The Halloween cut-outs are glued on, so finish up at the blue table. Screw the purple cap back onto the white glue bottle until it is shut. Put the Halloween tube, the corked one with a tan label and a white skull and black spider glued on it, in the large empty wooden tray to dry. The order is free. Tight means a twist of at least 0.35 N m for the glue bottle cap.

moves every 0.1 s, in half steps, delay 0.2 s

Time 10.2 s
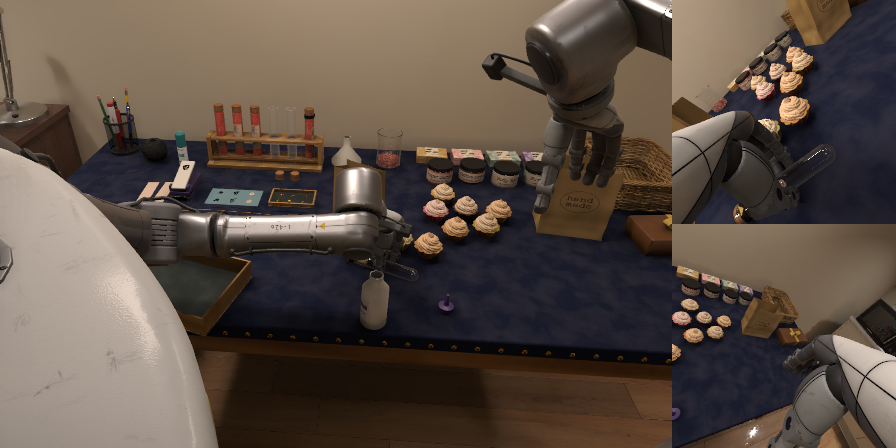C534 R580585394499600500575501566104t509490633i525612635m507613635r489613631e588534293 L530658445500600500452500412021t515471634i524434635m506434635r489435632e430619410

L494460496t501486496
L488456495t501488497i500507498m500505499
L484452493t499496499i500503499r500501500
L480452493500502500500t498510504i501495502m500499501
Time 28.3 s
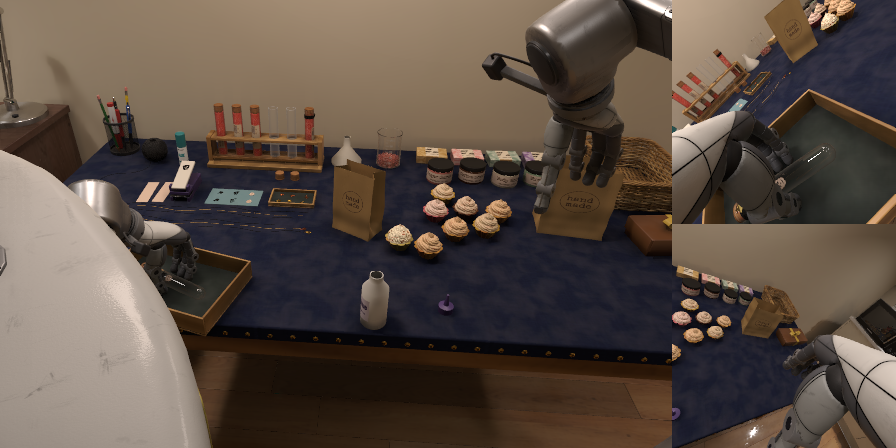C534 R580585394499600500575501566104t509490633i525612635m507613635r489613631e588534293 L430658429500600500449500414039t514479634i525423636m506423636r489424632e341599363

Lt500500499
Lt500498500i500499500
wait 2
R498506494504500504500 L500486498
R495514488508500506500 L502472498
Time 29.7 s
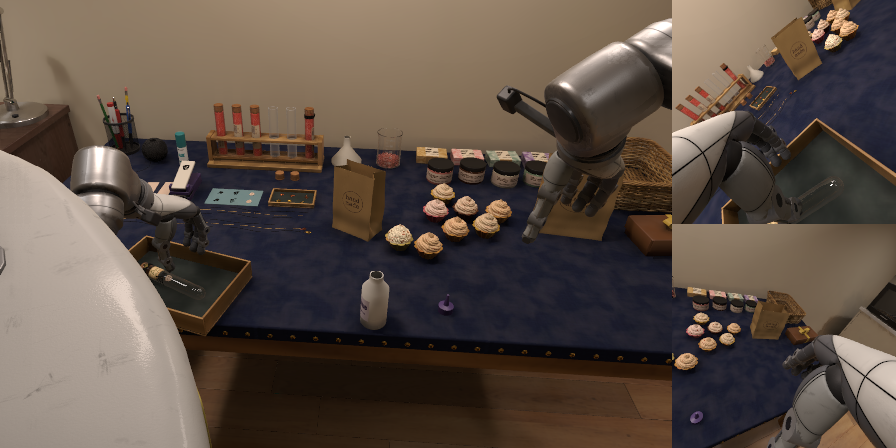C534 R577594390485597517575500566104t509490633i525612635m507613635r489613631e596544282 L438643430500600500450500414049t513482634i525416636m506417636r488416631e343593373

R488548471525500522500 L583474513
R488550471525500524500 L587478514
R486550471527500524500 L589484512
R482554471526502526500 L594488510
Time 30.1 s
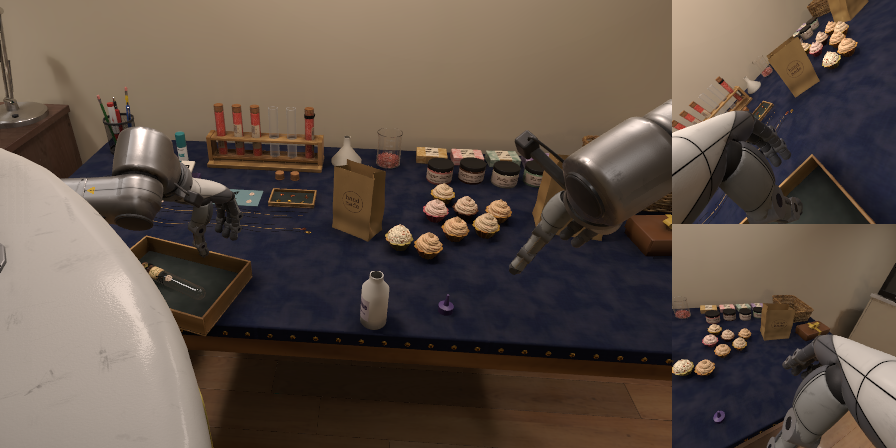C534 R574603385472590533575499566104t509490633i525612635m506613635r489613631e600555270 L454638433500600500450500414049t513482634i525416636m506417636r488416631e355593390

R478554471526502526500 L596488506
R478554471527500524500 L598488504
R480554473529500524500 L602490503
R478556475528500526500 L604490503
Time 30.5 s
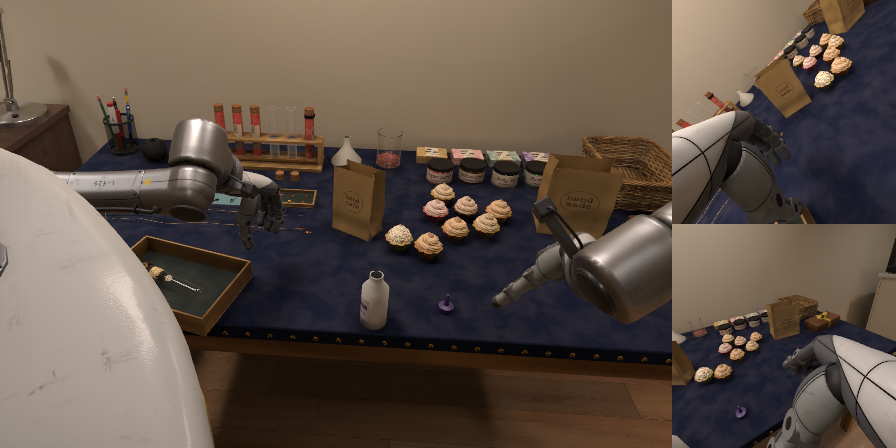C534 R570614380458576550576500565104t509490633i525612635m506613635r489613631e602570257 L474635436499600500450500414049t513482634i525416636m506417636r488416631e374599404

R477556477527502524500 L602488501500494500500
R473554476527502524500 L602488499500488500500
R471552480527502524500 L600490496502486498500
R473548482525500522500e452598461 L599492492502486498500
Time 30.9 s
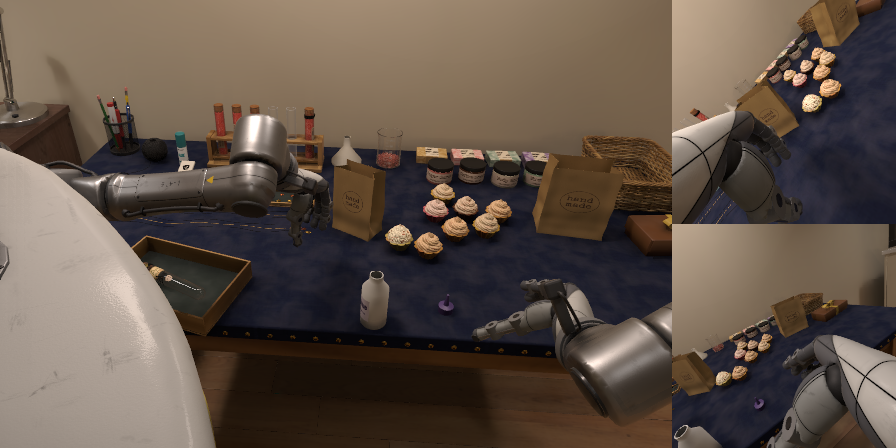C534 R565624376448559562576500565104t509490633i525612635m506613635r489613631e598589245 L493634436499600500450499413049t513482634i525416636m506417636r488416631e398607413

R475542484523500519500 L597496488500486500500
R477538486521502519500e448582471 L595498484500486500500
R479536491519502517500 L588498478502486498500
R478534493519502515500 L580500473502486498500
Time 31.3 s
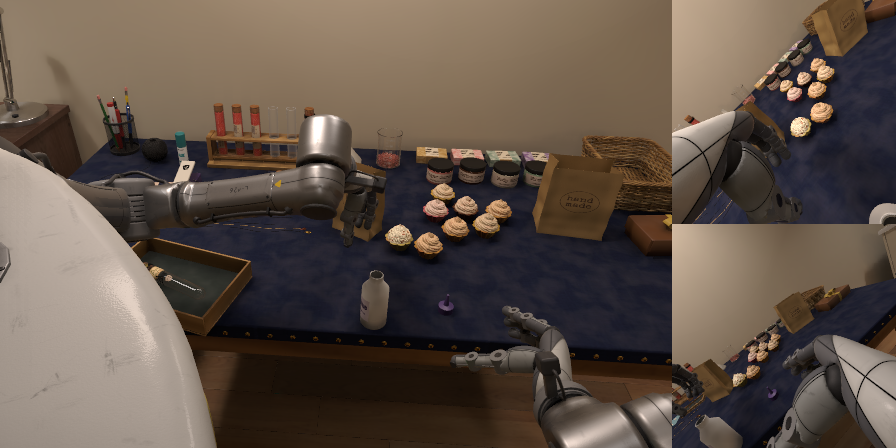C534 R559635373440535571576500565104t509490633i525612635m506613635r489613631e588609237 L517633434499600499461499408049t513482634i525416636m506417636r489416631e424612415

R478528493517500515500 L576502473502486500500
R482524493513500513500 L574504471500488500500e587498484
R484520495511502511500 L570508468500490498500
R486518495509502509500 L564512468500490498500
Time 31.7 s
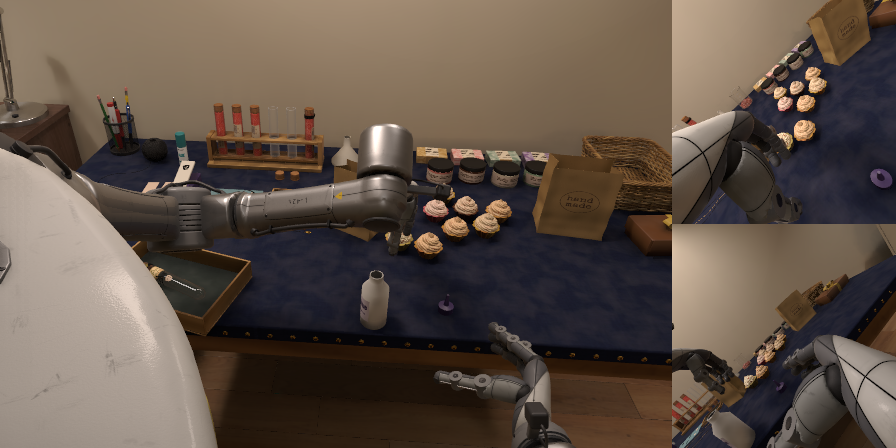C534 R554641371437518575577500564104t509490633i525612635m506613635r489613631e579621233 L535633429499600500471500404049t513482634i525416636m506417636r489416631e446613412

L554516467500490500500
R496502498 L546520467502490500500
L536528472502492498500
L525530478500494498500
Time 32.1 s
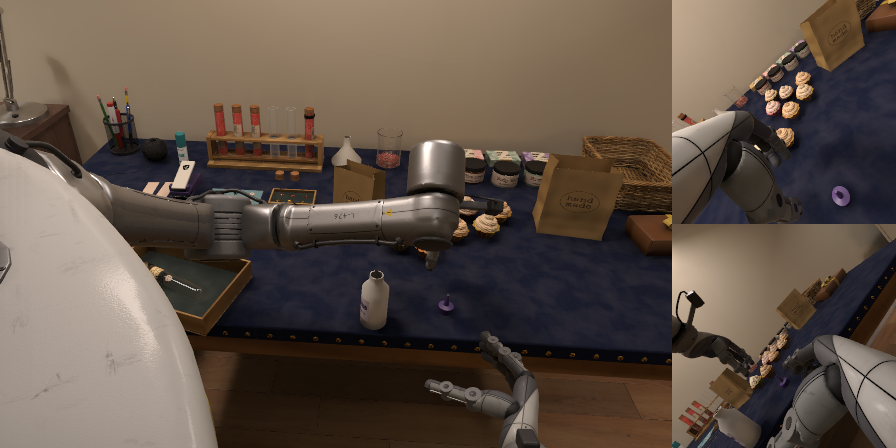C534 R552645371437509577577500564104t509490633i525612635m506613635r489613631e575626232 L549636422499600499478499402049t513482634i525416636m506417636r489416631e461614407

L515530483500494498500
L507528486e511506489
L503516492500498500500
hold
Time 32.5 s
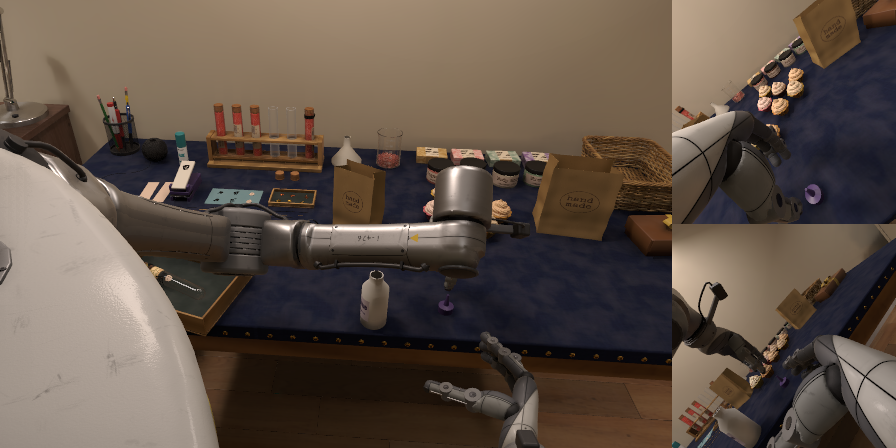C534 R552645371437509577577500564104t509490633i525612635m506613635r489613631e574626232 L555641417499600500483500401049t513482634i525416636m506417636r489416631e467616402

R498498500
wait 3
R498496500
L496500502
hold
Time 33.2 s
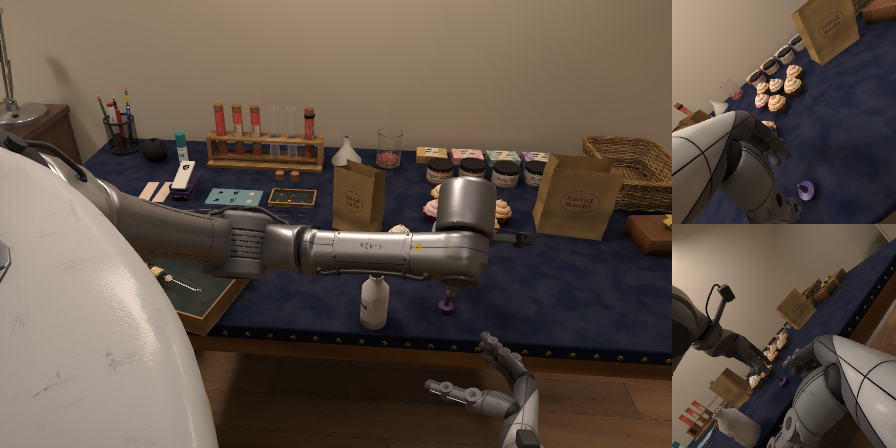C534 R552645371437509577577500564104t509490633i525612635m506613635r489613631e574626232 L556644416499600500485500401049t513482634i525416636m506417636r489416631e467617401

R496498500
hold
hold
Lt500501500i500499500m500499500
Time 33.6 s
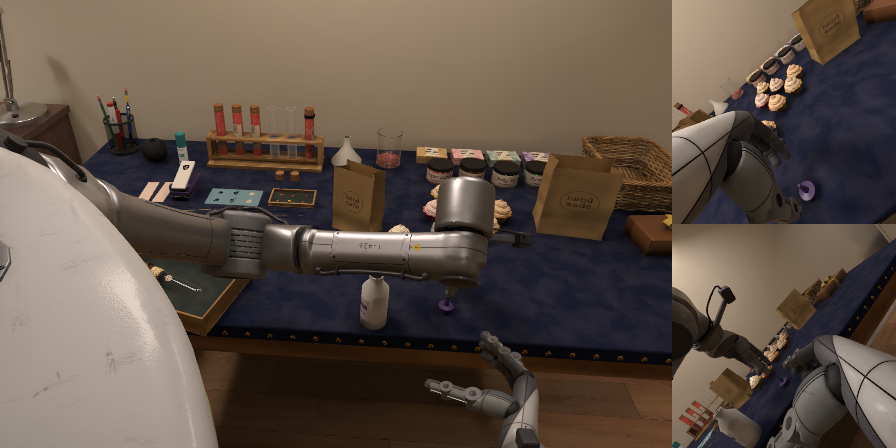C534 R552644371437510577577500564104t509490633i525612635m506613635r489613631e574626232 L556645416499600500485500401049t513482634i525416636m506417636r489416631e467617401

Lt499507501i500492501m500495500r500506498
Lt497517501i501481501m500486501r499525486
Lt496523499i501479500m500477500r500537465
Lt497521498i501481498m500477499r501532449
Lm500484499r502516459
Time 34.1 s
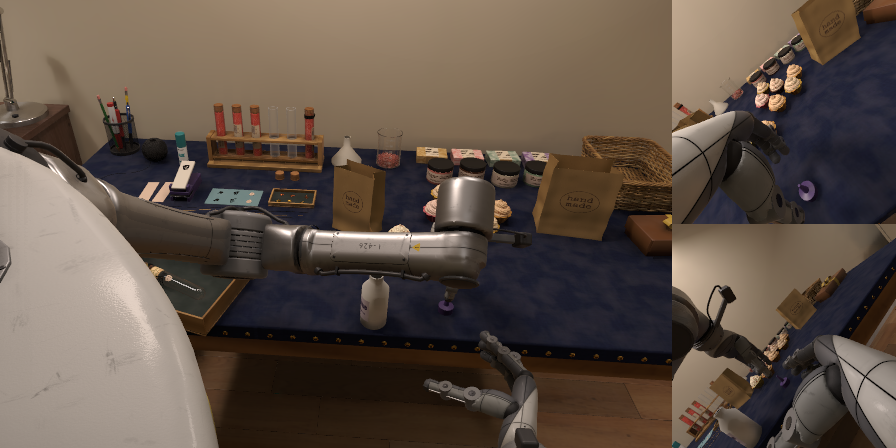C534 R552644371437509577577500564104t509490633i525612635m506613635r489613631e574626232 L556645416499600500485500401072t511493635i525403637m506407636r488433623e467617401

Li500494499r501504479
Lr500501493
Lr500499495
L498500498t501495501i500506501m500503500r500499496
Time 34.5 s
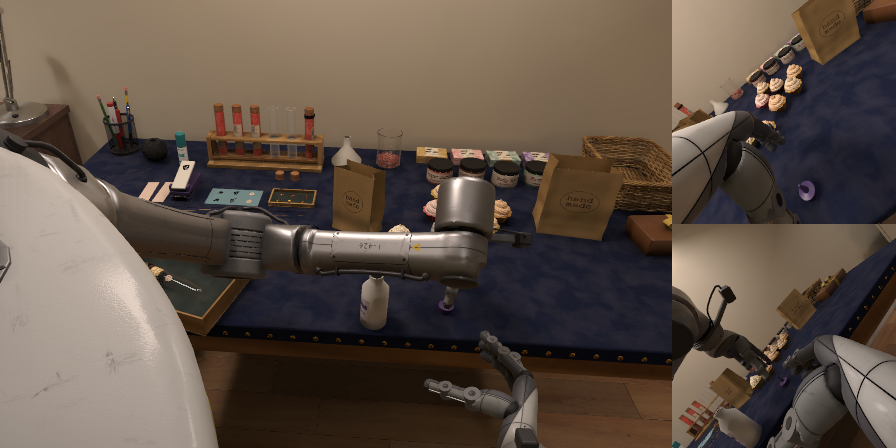C534 R552645371437509577577500564104t509490633i525612635m506613635r489613631e574626232 L556645416499600500485500401104t509510633i526388635m506387636r489457576e467617401

L498506498t501491501i500510501m500507500
L498512498t502489501i500511500m500510500
L498518498t502490500i500510500m500511500
L496522498t502491500i500509500m500511500
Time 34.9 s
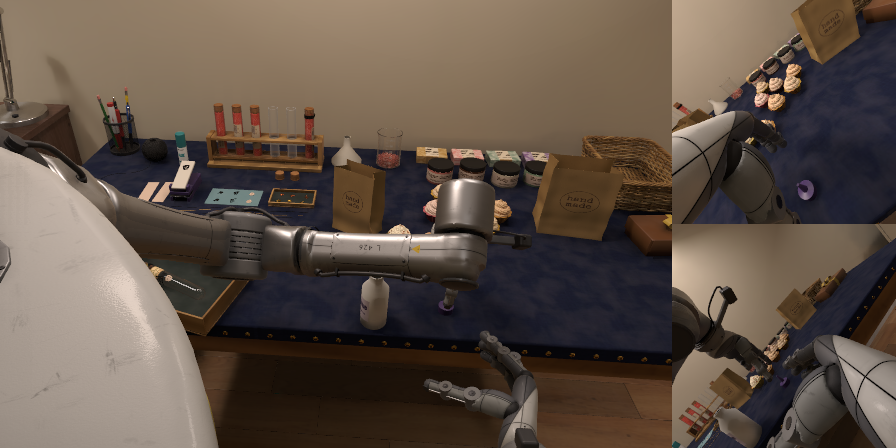C534 R552644371437509577577500564104t509490633i525612635m506613635r489613631e574626232 L556645416499600500485500401097t509505634i526394636m506390636r489456572e467617401

L496526498t501491500i500510500m500511500
L498526498t502490500i500510500m500511500
L500524498t502490500i500510500m500511500
L498520498t501491500i500510500m500511500
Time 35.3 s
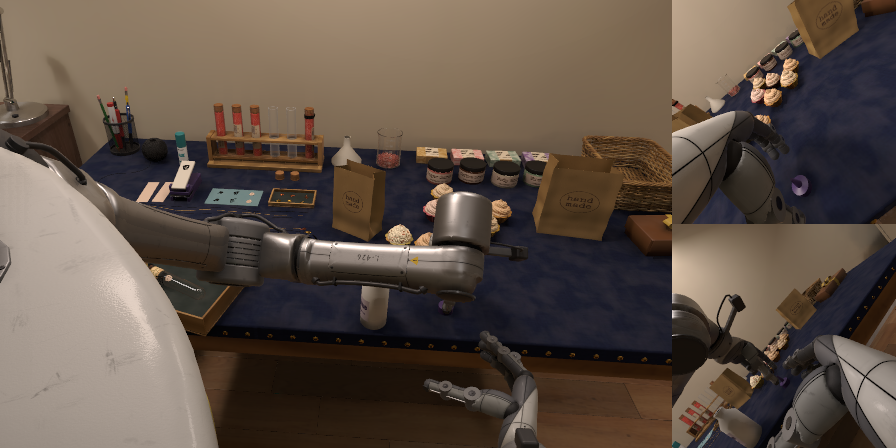C534 R552644371437510577577500564104t509490633i525612635m506613635r489613631e574626232 L556651416499600500485500401068t512492634i526408636m506406636r489456572e466619400

L498516500t501493500i500505500m500505500
L498510500t500498500i500503500m500505500
Lt500497500
Lt500497499i500504499m500504499r500500499
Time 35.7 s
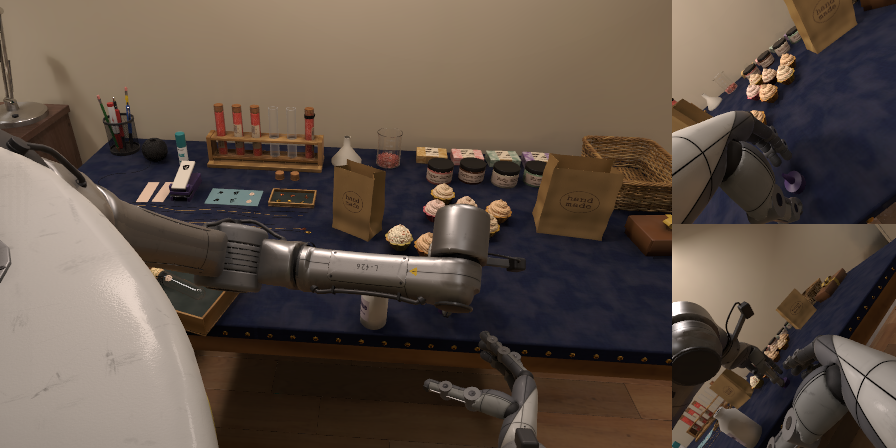C534 R552645371437510577577500564104t509490633i525612635m506613635r489613631e574626232 L556655416499600500485500401048t513482634i526418636m506417636r489456572e465621399

Lt500499500i500501500m501501500
Lt500499500
L498500498
L498502498502500500500r500500501
L498506500
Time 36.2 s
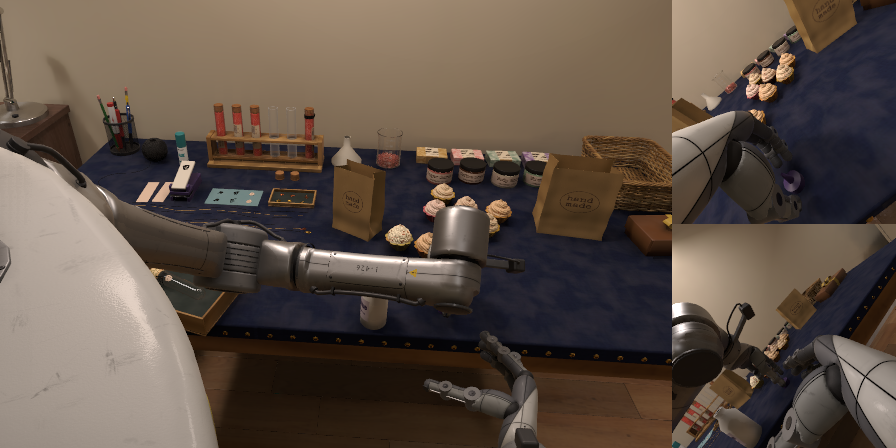C534 R552645371437509577577500564104t509490633i525612635m506613635r489613631e574626232 L556656416499600500485500401043t514479634i526420636m507420636r489456571e465621398

L498508502502500498500
L498508502504500498500
L498508502
L498508502
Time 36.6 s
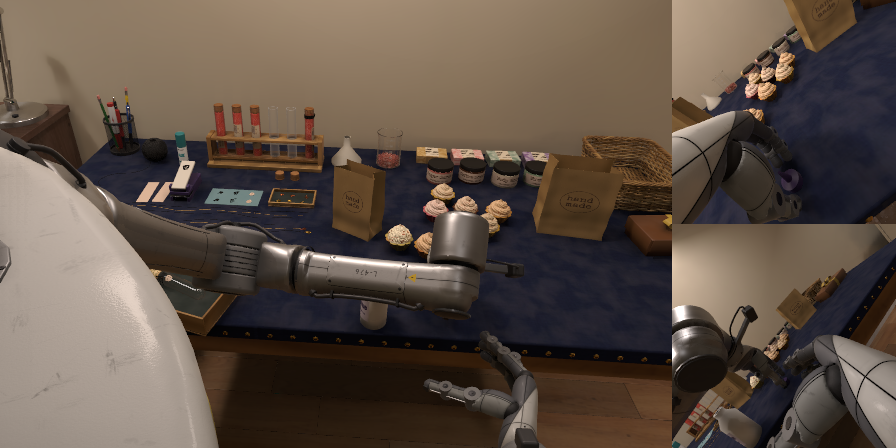C534 R552645371437509577577500564104t509490633i525612635m506613635r489613631e574626232 L556657416500600501485501401043t514479634i526420636m507420636r489456572e465622398

L498508500502500500500
L498504500
hold
hold
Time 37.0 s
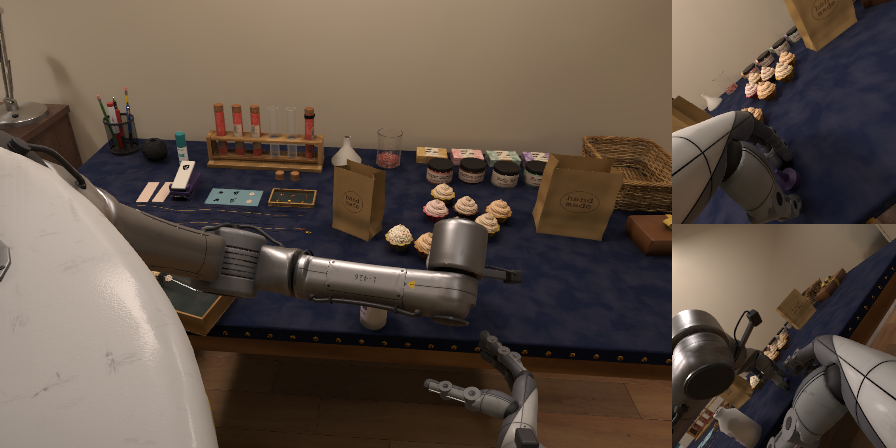C534 R552644371437510577577500564104t509490633i525612635m506613635r489613631e574626232 L556659416500600503485503401043t514479634i526420636m507420636r489456572e464622398

L498502498t501497500i500505500m500504500
Lt501495500i500506500m500506500
Li500507500
L498504500t501495500i500507500m500506500
Lt501495500i500507500m500506500
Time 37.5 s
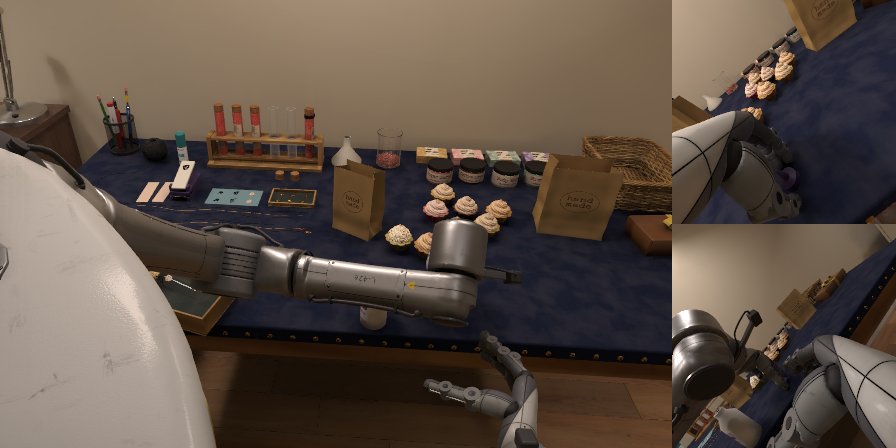C534 R552644371437509577577500564104t509490633i525612635m506613635r489613631e574626233 L556659416500600503485503401037t514477634i526424636m507424636r489456572e464622398

Lt501495500i500507500m500506500
Lt501494500i500507500m500506500
Lt501493500i500507500m500506500
Lt501492499i500507499m500506499
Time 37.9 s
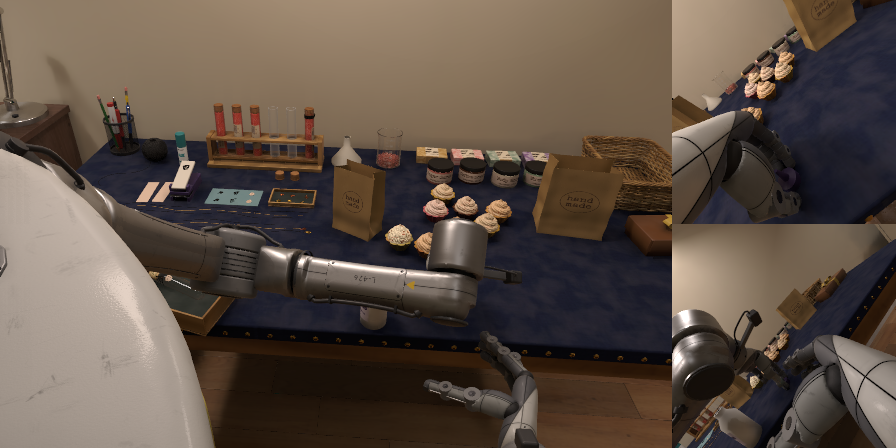C534 R552644371437509577577500564104t509490633i525612635m506613635r489613631e574626233 L556659416500600503484503401029t514476635i526432636m507430636r489456572e464622398

Lt501491499i500507499m500506499
Lt501494499i500502499m500501499
Lt501487497i499504498m499503498r500500498
Lt502480495i498506497m499506497r500500497
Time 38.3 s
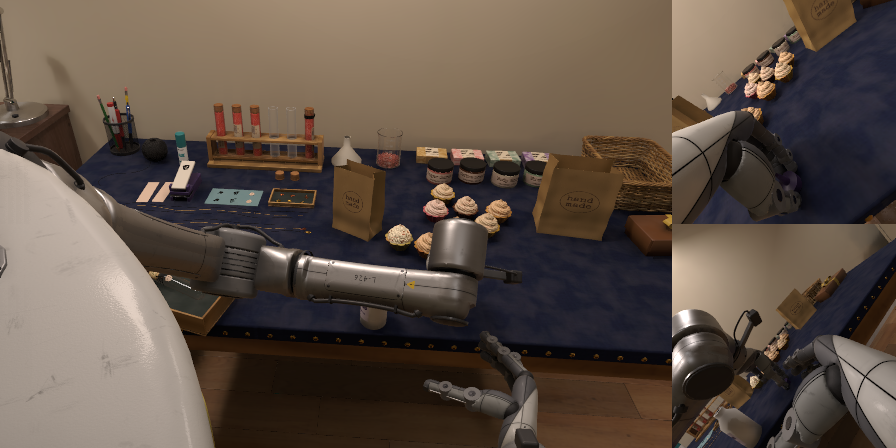C534 R552644371437509577577500564104t509490633i525612635m506613635r489613631e574626233 L556659416500600503484502401021t514475635i526439636m507437636r489456572e464622398

Lt502477494i498509497m499508497r500500497
Lt502479495r500500497
Lt502480495r500500497
Lt502480495r500500497
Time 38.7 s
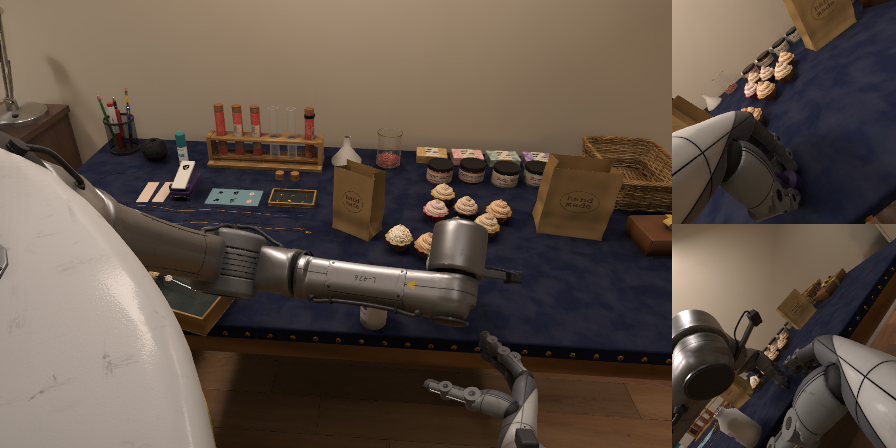C534 R552644371437509577577500564104t509490633i525612635m506613635r489613631e574626233 L556659416500600503484503401019t515473634i526439636m507437635r489456569e464622398

L496500500t502480495r500500497
L496498500t502480495r500499497
L498492500t501480495i497510496m500508496r500499497
L498488500t501480495r500499497e504492506
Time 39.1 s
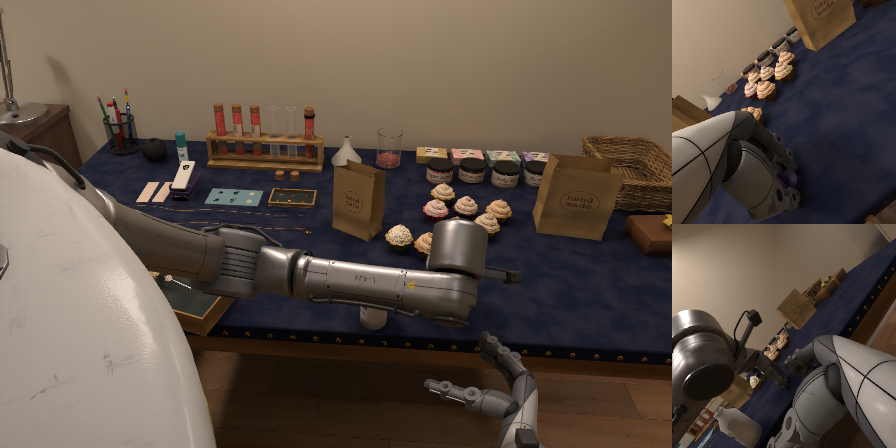C534 R552645371437509577577500564104t509490633i525612635m506613635r489613631e574626233 L556659416500600503485503401019t515473634i527439636m507436635r489456565e464622398

L498482500t501480495r500499497
L498478500t501480495
L498476498t501480495r500499499
L498476498t501480495r500499499
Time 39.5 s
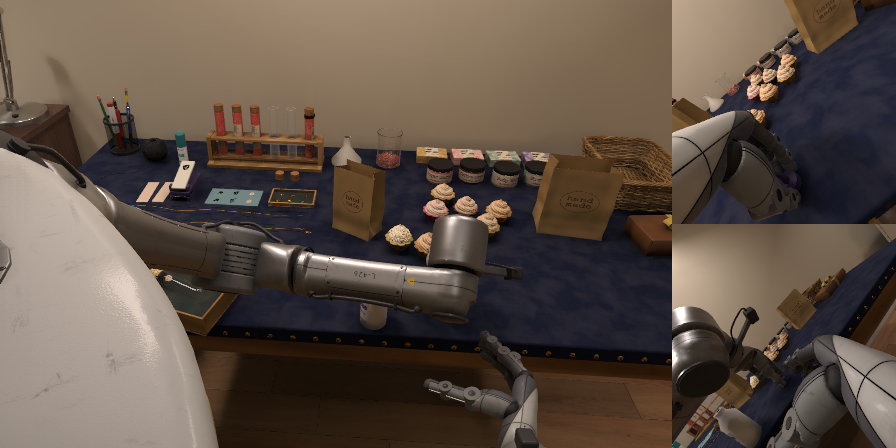C534 R552644371437509577577500564104t509490633i525612635m506613635r489613631e574626232 L555657416500600503485503401019t515473634i526439636m507437635r489455561e464621399

L498478500t501480495
L498480502t501480495
L496486500t501480495
Lt501480495
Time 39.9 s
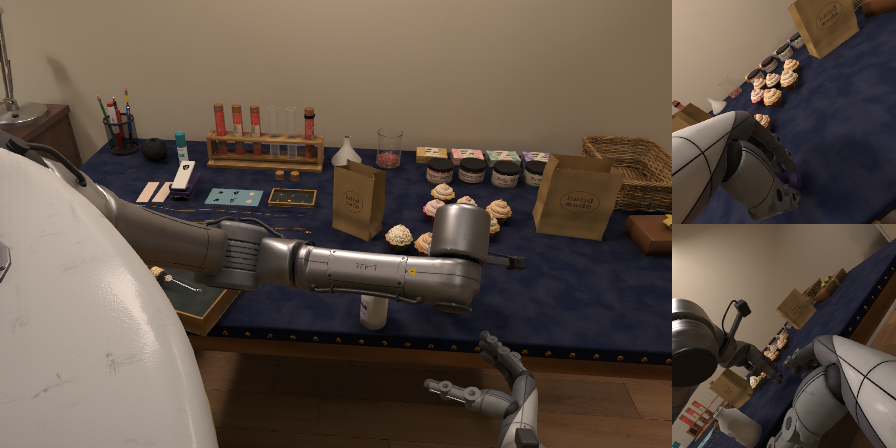C534 R552644371437509577577500564104t509490633i525612635m506613635r489613631e574626232 L555652416500600503485503401019t515473634i526439636m507437635r489454560e465620399

L498498500t501480495
Lt501480495
Rt500502500i500499500m500498500r500498500 Lt501480495
R494500508t501505501i500495501m500495500r500495500 L498490498t501480495m499508497
R489502515t501508500i500492500m500492500r500492500 L498480498t501480495
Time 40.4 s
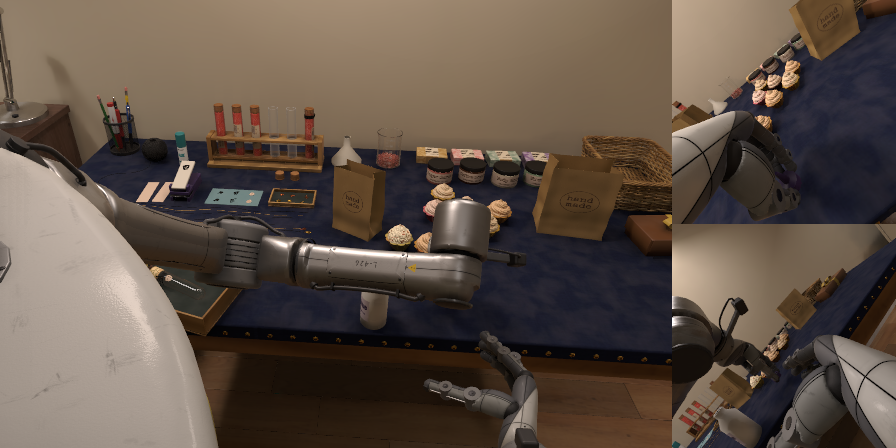C534 R552644371437510577577500564104t509490633i525612635m506613635r489613631e574626232 L555651416500600503485503401019t515473634i526439636m507437635r489454560e465620400

R485502519t502509500i500490500m500490500r500490500 L496472500t500480495
R483502521502500500500t502510500i500490500m500489500r500489500 L494468500t500480495
R478502525t500505501i500498500m500498500r500494500 L494462500t500480495e505484510
R476502529t501516501i500492501m500495500r500496500 L492460499t500480495
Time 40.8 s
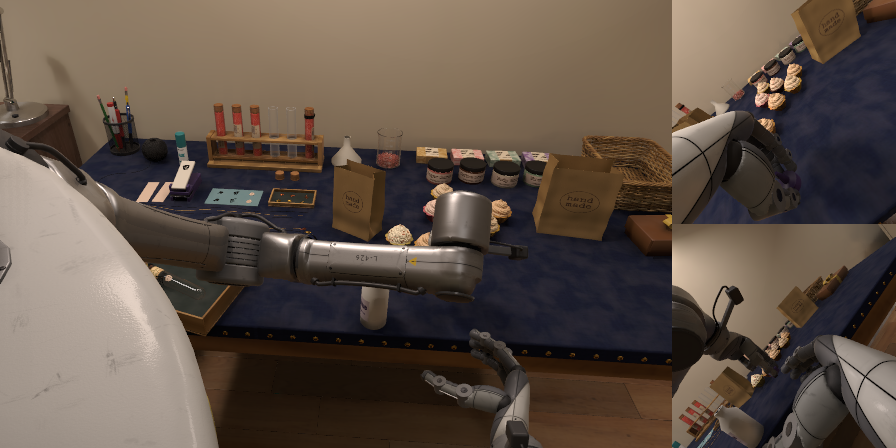C534 R550645374437509577577500564086t510500634i525602635m506603635r489603631e573628235 L555647416500600503485503401019t515473634i526439636m506437635r489454560e466619400

R474502534t500502500i500498500m500498500 L486456497500498500500t500480495
R469502538t500506500i500496500 L482452495t500481495
R467502540t500515498i500491499m500493499 L476452492500500500500t500481495e495480520
R467502540t499496499i500501499m500499500 L470454492t500481495e481446551
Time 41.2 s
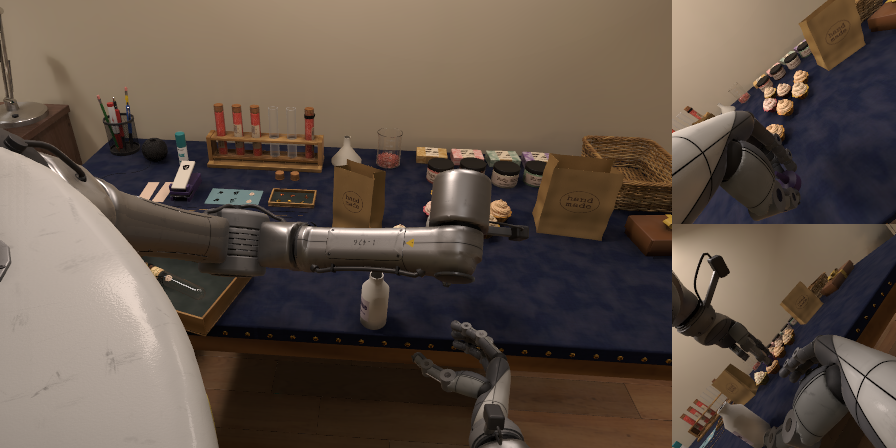C534 R545646381436508577577500564070t512510635i525595636m506597635r489598631e570631241 L553639416500600503485503401019t515472634i526439636m506437635r489454560e466616402

R467502542 L460462491t500481495e467422570
R463502546i500506500 L452470493t499481495e460418568
R463502546500500502500e461520550 L446480491t499481495e457432551
R463500544 L445488488t499481495e455446539
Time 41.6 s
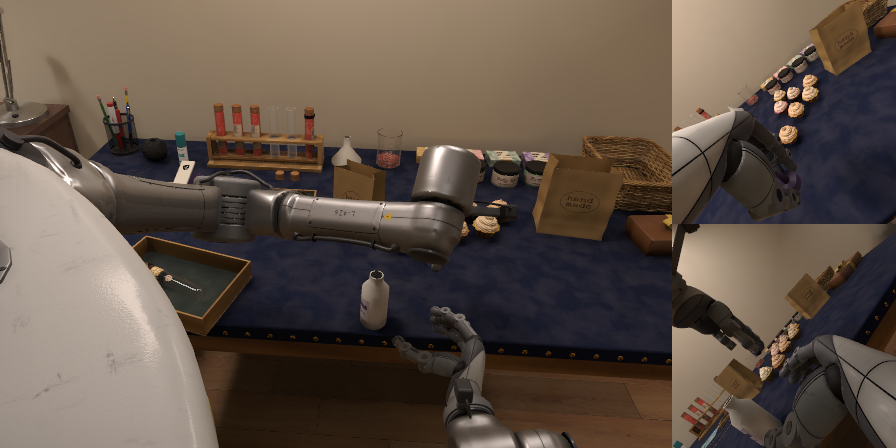C534 R539647390436508577577500564072t512508634i525595635m506596635r489597631e565636250 L546630415501600504485504401019t515473634i526439636m506437635r489454560e462607411

R469502540 L445496484t499481495e456464529
R470502536 L447500485t499481495e459474521
R472504532 L453504487t499481495e463480516
R474504528 L457504487t499481495e467482514
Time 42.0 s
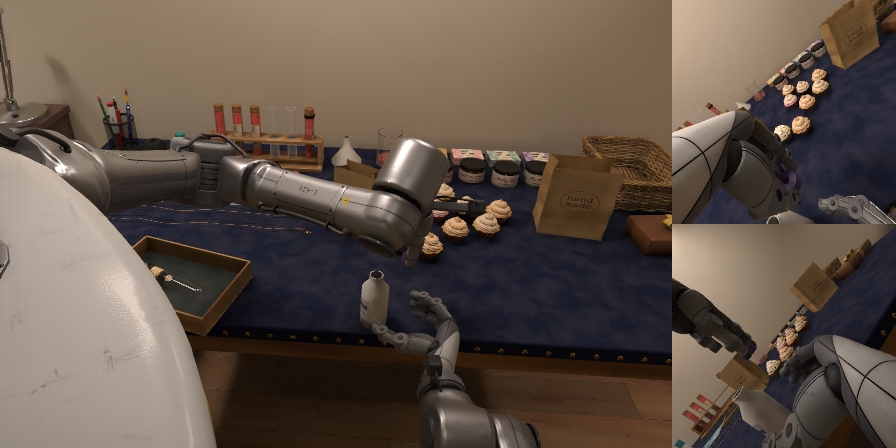C534 R531648400436508576577500564075t511505634i525596635m506596635r489597631e557640260 L535628413501600504485504401018t515472634i526439636m506437635r489454560e452596420

R474502524 L461506487t499481495
R477500523 L467504488t498481495e475482510
R483498519 L473502490t498481495e481474511
R489498513 L478502493t498481495e485478509
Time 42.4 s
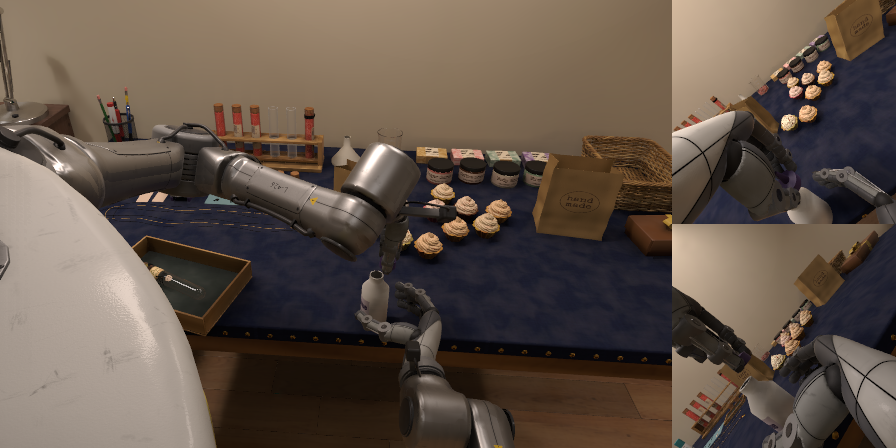C534 R526649407436508577577500564075t511505634i525596635m506596635r489597631e552641267 L526629411501600504485504401018t515472634i526439636m506437635r489454560e445593424

R494498506 L488502495t498481495
Lt498481495
Lt498481495
Lt498481495
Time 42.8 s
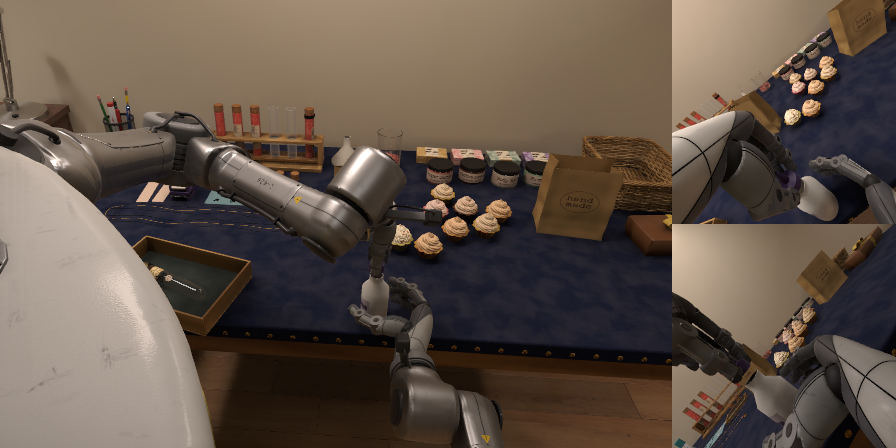C534 R524649410436508577577500564075t511505634i525596635m506596635r489597631e549642270 L522630410500600503485503401018t515472634i526439636m506437635r489454560e441589425

R500498498502500500500 Lt498481495
Lt497481495
L500496496t497481495
Lt497481495
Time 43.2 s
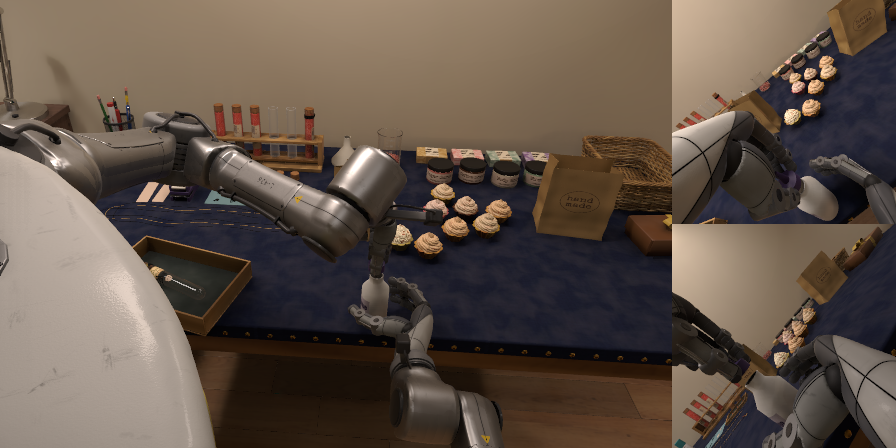C534 R524649410436507577577500564075t511505634i525596635m506596635r489597631e549642270 L522630410500600503485503401018t515472634i526439636m506437635r489454560e441589425

Lt497481495
Lt497481495
Lt497481495
Lt497481495
Rt501505500i500496500m500497500r500497500 Lt497481495
Rt501507500i500495500m500495500r500495500 Lt496481495
Ri500495500m500495500r500495500 Lt496481495
Rt501506500i500495500m500495500r500495500 Lt496481495
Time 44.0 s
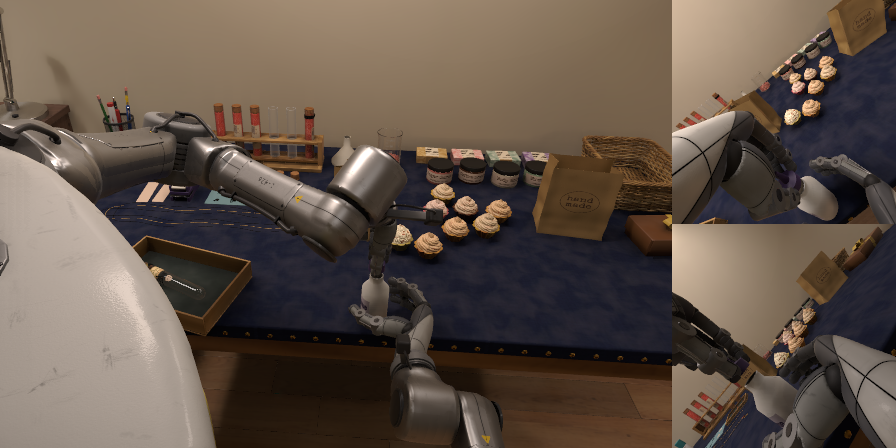C534 R524649410436507577577500564071t512507634i525594635m506595635r489596631e549641270 L522630410500600503485503401018t515472634i526439636m506437635r489454560e441589425

Rt501505500i500495500m500495500r500495500 Lt496481495
Ri500495500m500495500r500495500 Lt496481495
Rt501504500i500495500m500495500r500495500 Lt496481495
Rt501504501i500495500m500495500r500495500 Lt496481495
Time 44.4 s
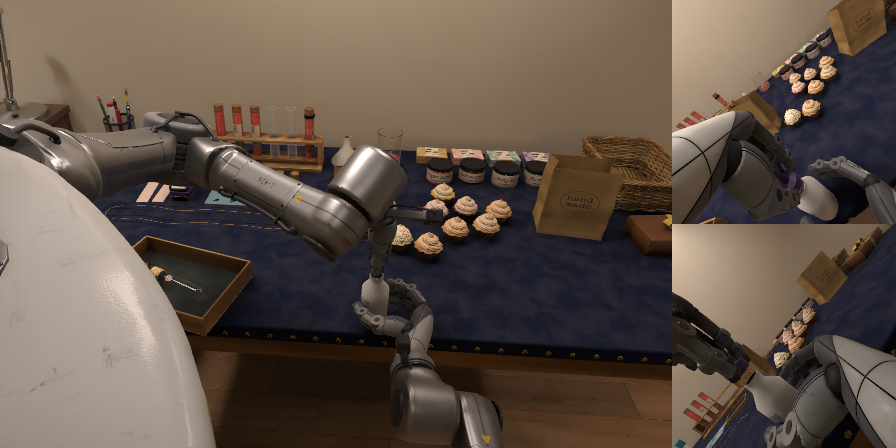C534 R524649410436507577577500564057t513514634i525588635m506588635r489589631e549641270 L522630410500600503485503401018t515472634i526439636m506437635r489454560e441589425

Ri500495500m500495500r500495500 Lt496481495
Rt501503500i500495500m500495500r500495500 Lt496481495
Rt501504500i500495500m500495500r500495500 Lt495481495
Rt501504500i500495500m500495500r500495500 Lt495481495
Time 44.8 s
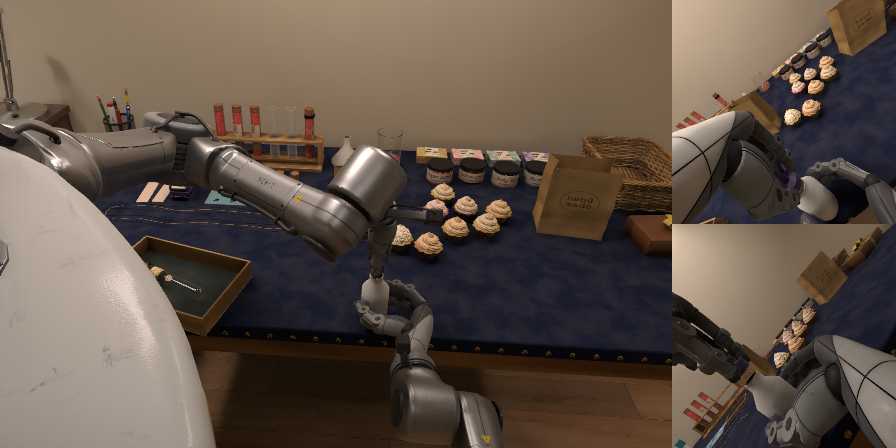C534 R524649410436507577577500564048t513518634i525583635m506583635r489584631e549641270 L522630410500600503485503401018t515472634i526439636m506437635r489454560e441589425

Rt500499500i500495500m500495500r500495500 Lt495481495
Rt500505499i500498499m500499499r500494500 Lt495481495
Rt502519496i499492498m500496498r500498500 Lt495481495
Rt503532492i499487497m500494498r500497499 Lt495481495
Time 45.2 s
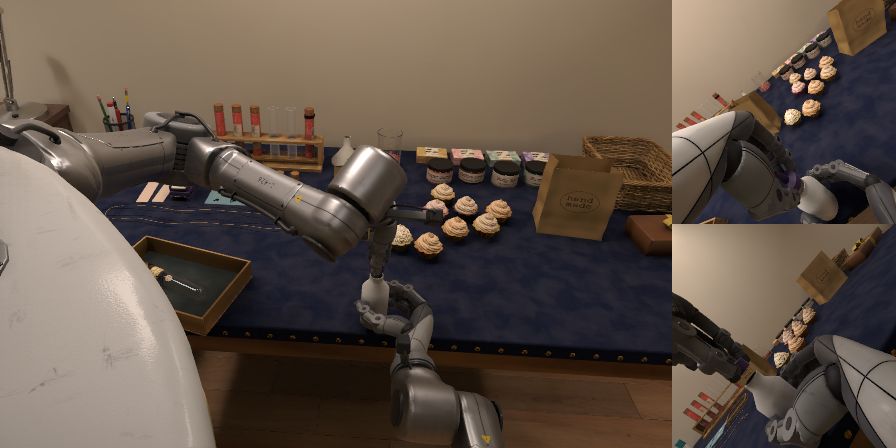C534 R524649410436507577577500564042t513519634i525578636m506578636r489578631e549641270 L522630410500600503485503401018t515472634i526439636m506437635r489454560e441589425

Rt503534490i499484496m500492498r500495499 Lt495481495
Rt503533491i499482496m500490498 Lt495481495
Rt503532491i498481495m500489497 Lt494481495
Rt503531491r500494498 Lt494481495
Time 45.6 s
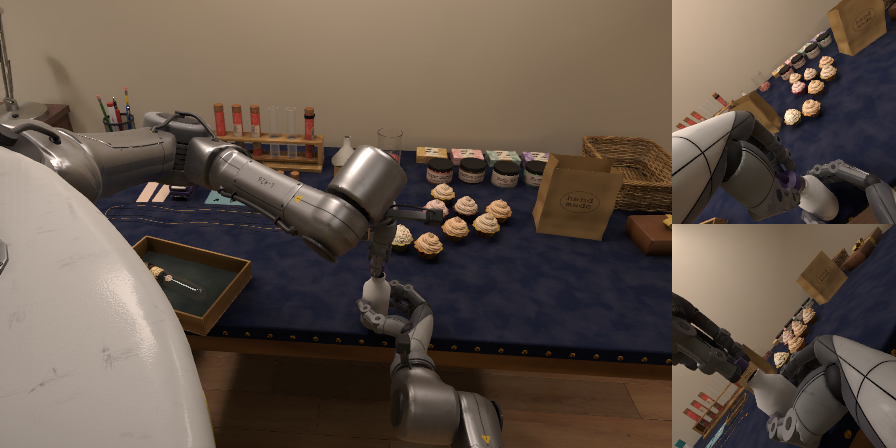C534 R524649410436507577577500564038t514523633i525577635m506578635r489578632e549642270 L522630410500600503485503401018t515472634i526439636m506437635r489454560e441589425

Rt503532490 Lt494481495
Rt503532490 Lt494481494
Rt503532490r500495499 Lt494481494
R500496494t503532490 Lt494481495
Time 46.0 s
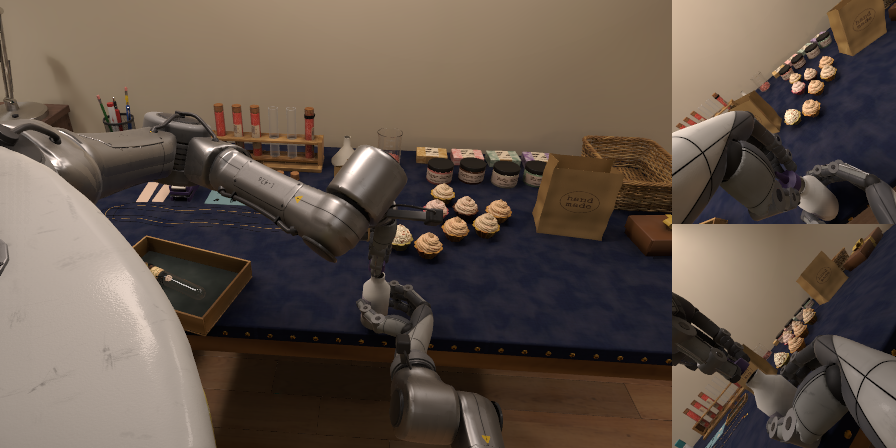C534 R524649410436507577577500564038t514523634i524577635m507577635r489578631e549641270 L522630410500600503485503401018t515473634i526439636m506437635r489454560e441589425

Rt503532490 Lt494481495
Rt502532490 Lt494481495
Rt502532490 Lt494481495
Rt502532490 Lt494481495
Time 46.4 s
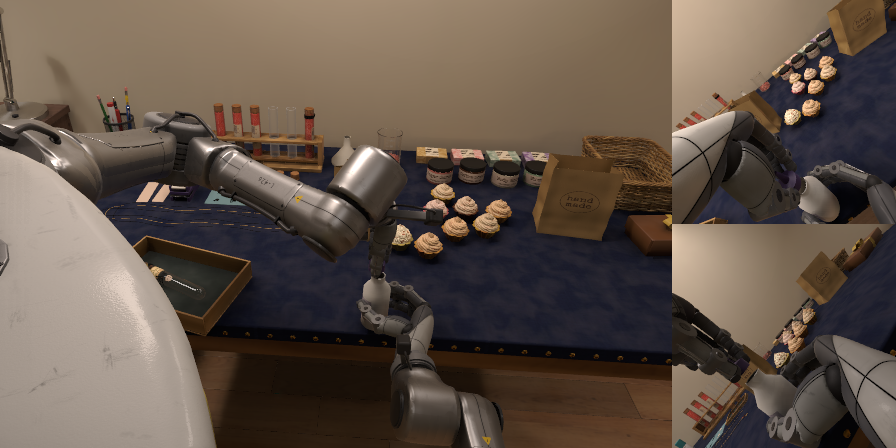C534 R524649409436507577577500564038t514523634i524577635m507577635r489578631e549642270 L522630410500600503485503401018t515473634i526439635m506437635r489454560e441589425

Rt502532490 L502500496t494481495
Rt502532490 L504502496t494481495e510492503
Rt502532490 L508504497500500502500t494481495
Rt502532490 L506504496500500504500t494481495e514482503
Rt502532490 L504504494t494481495e514478503
Rt502532491 L502504496t494481495e508480505
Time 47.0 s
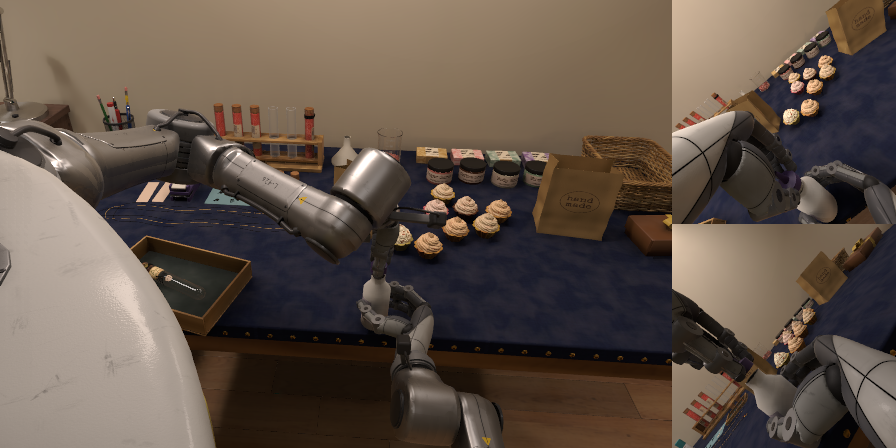C534 R524649409436507577577500564038t514523634i524577635m507577635r489578631e549643270 L523631410500600503485503401018t515473634i526439635m506437635r489454560e443588426

Rt502532491i499482495 L500504496t494481495
Rt502532490 L498500498t494481495e504490502
Rt502532490 Lt494481495
Rt502532490 Lt494481495
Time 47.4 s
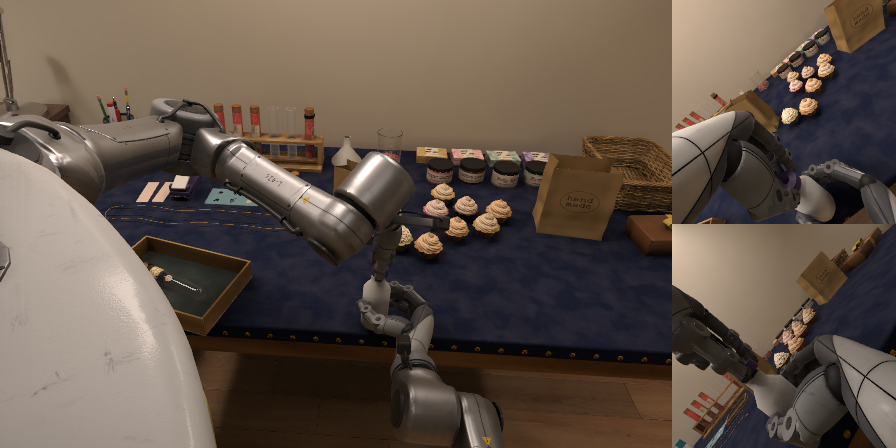C534 R524649409436507577577500564038t514523634i525577635m507577635r489578631e549642270 L524632409498600503485503401018t515473634i526439635m506437635r489454560e444584427

Rt502532490 L500498496t494481495
Rt502532490 Lt494481495
Rt502532490 Lt494481495
Rt502532490 Lt494481495
Rt502532490 L498500496t494481495e504490500
Rt502532490 L498502496t494481495e506482502
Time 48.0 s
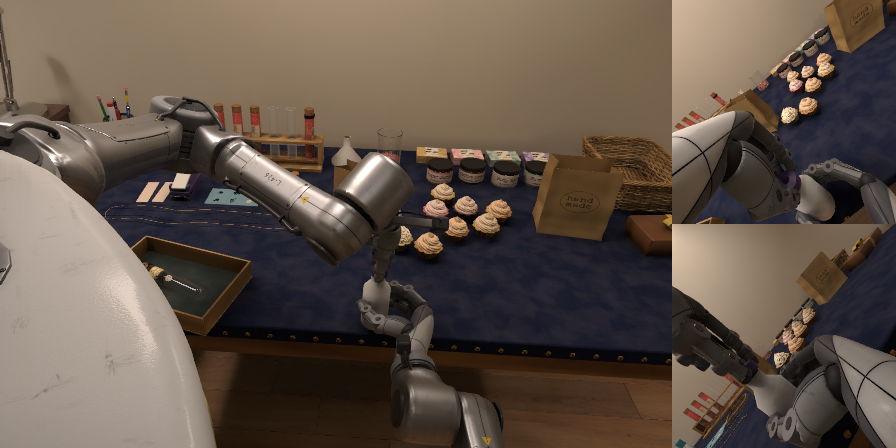C534 R524649409436507577577500564038t514523634i525577635m507577635r489578631e549643270 L524632409498600503485503401018t515473634i526439635m506437635r489454560e444583427

Rt502532490 L498502498t494481495
Rt502532490 L498502498t494481495e506484502
Rt502532490 L500502498t494481495e506478504
Rt502532490 L500504498t494481495
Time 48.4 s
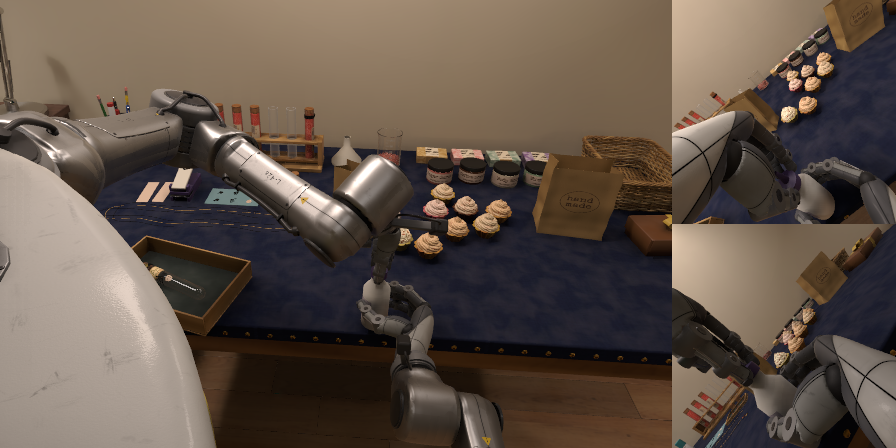C534 R524649409436507577577500564038t514523634i525577635m507577635r489578631e549642270 L524633409498600503485503401018t515473634i526439635m506437635r489454560e444581427

Rt502532490 Lt494481495m500507497e506484502
Rt501532491 L498504498500500502500t494480495
Rt501532491 Lt494480495
Rt501532490 Lt494480495
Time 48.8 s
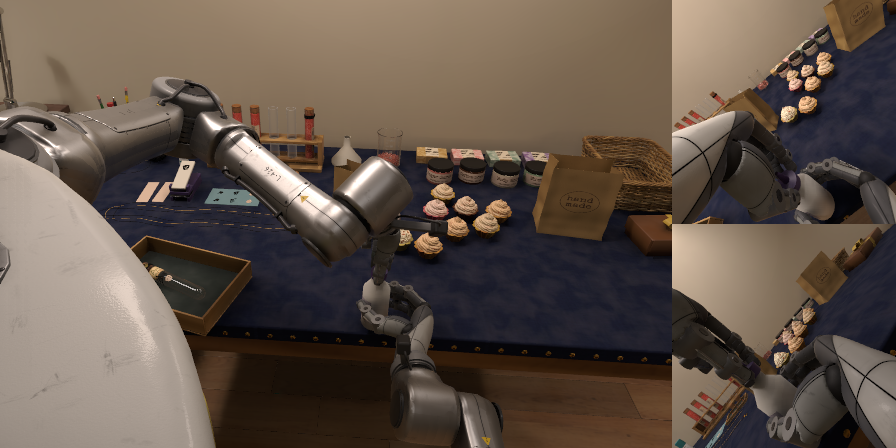C534 R524649409436507577577500564038t514523634i525577635m507577635r489578631e549642270 L524634409499600503485503401018t515473634i526439635m506438635r489454560e445577428

Rt501532490 Lt494480495i498509497
Rt501532490 Lt494480494
Rt501532490 Lt494480495e502496500
Rt501532490 Lt494480495e504488500
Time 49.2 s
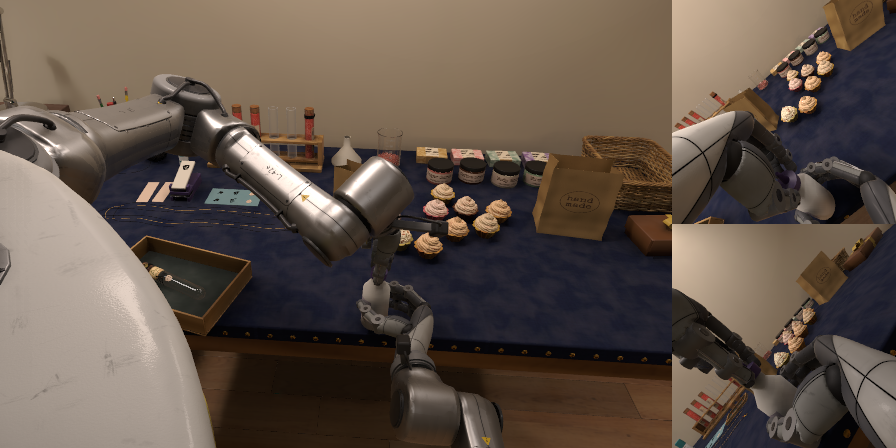C534 R524649409436507577577500564038t514523634i525577635m507577635r489578631e549642270 L524634409498600503485503401018t515473634i526439635m506438635r489454560e445576428

Rt501532490 L498502498t494480495e504484502
Rt501532490 Lt494480495m500506498e504482502
Rt501532490 L498502498t494480495
Rt501532490 Lt494480494
